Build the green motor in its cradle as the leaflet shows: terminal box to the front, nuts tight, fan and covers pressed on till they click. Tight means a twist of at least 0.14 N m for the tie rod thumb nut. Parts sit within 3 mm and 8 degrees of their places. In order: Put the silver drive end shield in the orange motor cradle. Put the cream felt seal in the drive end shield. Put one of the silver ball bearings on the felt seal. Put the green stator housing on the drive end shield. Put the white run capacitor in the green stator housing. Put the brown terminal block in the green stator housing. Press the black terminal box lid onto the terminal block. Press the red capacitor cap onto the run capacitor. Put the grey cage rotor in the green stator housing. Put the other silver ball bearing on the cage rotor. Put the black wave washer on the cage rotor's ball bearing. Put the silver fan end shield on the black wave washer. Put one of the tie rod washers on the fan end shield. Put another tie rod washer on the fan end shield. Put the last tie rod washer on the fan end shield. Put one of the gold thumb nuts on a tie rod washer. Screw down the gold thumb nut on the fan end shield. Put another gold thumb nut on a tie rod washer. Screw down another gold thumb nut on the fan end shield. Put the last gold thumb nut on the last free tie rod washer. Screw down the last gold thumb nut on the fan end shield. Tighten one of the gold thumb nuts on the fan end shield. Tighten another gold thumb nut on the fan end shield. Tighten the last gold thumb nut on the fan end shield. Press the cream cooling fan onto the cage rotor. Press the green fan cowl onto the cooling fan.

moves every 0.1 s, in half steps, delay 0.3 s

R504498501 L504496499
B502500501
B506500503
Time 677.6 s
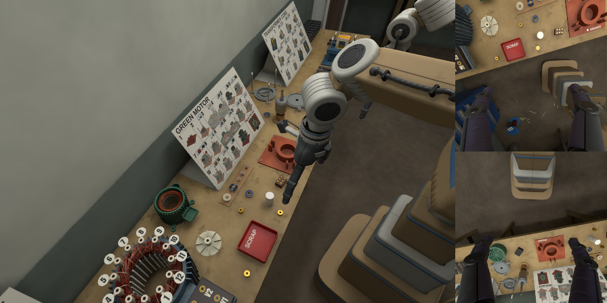C550 R603642413501600500431500427126t500426646i500574647e655565430 L535634339501600500569500573126t500575646i500426647e571550294

L502498501 B512501506
B518501509
B524501513
B530502516
B535502518
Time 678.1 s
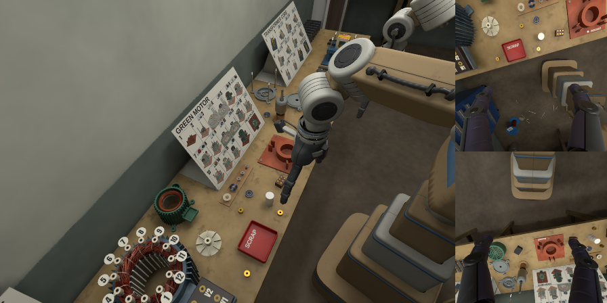C550 R599642415501600500432500426126t500426646i500574647e650565433 L532634339501600500568500574126t500575646i500426647e568550296

B540502520
B541502521
B544503522
B546503523
L504496499 B548503525
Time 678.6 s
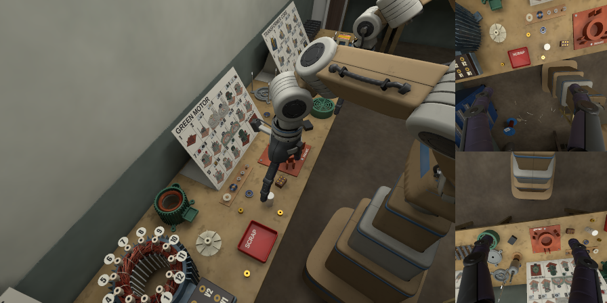C550 R580642422501600500438500422126t500426646i500574647e630565444 L518634342501600500563500578126t500575646i500426647e558550301

B546503524
B547503523
B543503522
B541503521
B537502519
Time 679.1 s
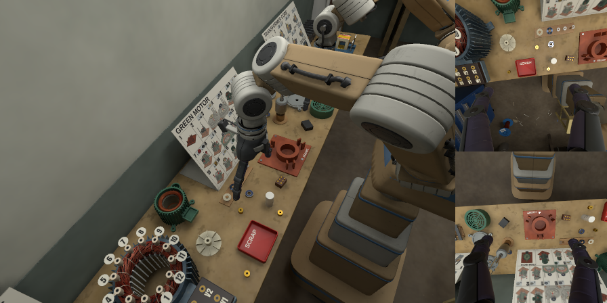C550 R556642429501600500444500417126t500426646i500574647e604565455 L501634345501600500556499583126t500575646i500426647e544550307

R504498500 B532502516
B527502514
B522501511
B516500508
B509500505
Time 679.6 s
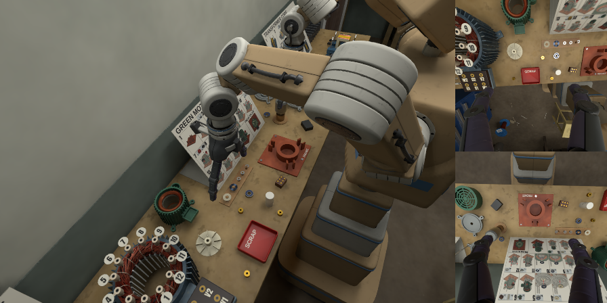C550 R538642433501600500450500414126t500426646i500574647e587565461 L489634345501600500551500586126t500575646i500426647e535550310

hold
hold
hold
hold
hold
